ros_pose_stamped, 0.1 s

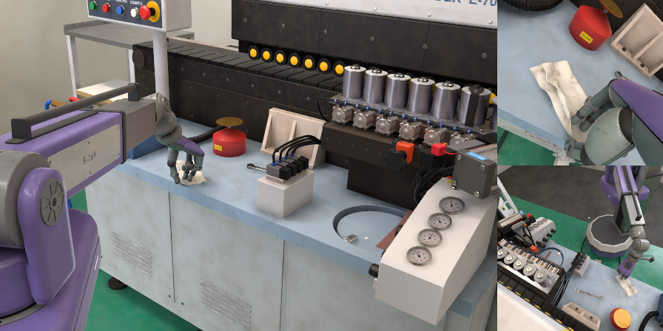R 277 703 51, -8 -7 -99, 80 60 -11, 17, tips 15 31 122, 23 63 122, 6 63 122, -8 31 78, -18 32 71. Camera 297 -590 669, 11 90 -41, 99 -11 2
pose: {position: {x: 0.2773, y: 0.7034, z: 0.0514}, orientation: {x: -0.446, y: -0.893, z: 0.049, w: 0.021}}
gripper: {position: 0.0175}
thumb: {thumb_x: 0.0152, thumb_y: 0.0306, thumb_z: 0.1222}
index: {index_x: 0.0232, index_y: 0.0633, index_z: 0.1224}
middle: {middle_x: 0.0059, middle_y: 0.0628, middle_z: 0.1219}
ring: {ring_x: -0.0085, ring_y: 0.0314, ring_z: 0.0782}
little: {little_x: -0.0184, little_y: 0.0321, little_z: 0.0706}

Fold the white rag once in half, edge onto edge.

pose: {position: {x: 0.2862, y: 0.7098, z: 0.0495}, orientation: {x: -0.446, y: -0.893, z: 0.049, w: 0.021}}
gripper: {position: 0.0193}
thumb: {thumb_x: 0.0150, thumb_y: 0.0305, thumb_z: 0.1222}
index: {index_x: 0.0233, index_y: 0.0647, index_z: 0.1227}
middle: {middle_x: 0.0069, middle_y: 0.0652, middle_z: 0.1240}
ring: {ring_x: -0.0082, ring_y: 0.0312, ring_z: 0.0784}
little: {little_x: -0.0175, little_y: 0.0327, little_z: 0.0703}
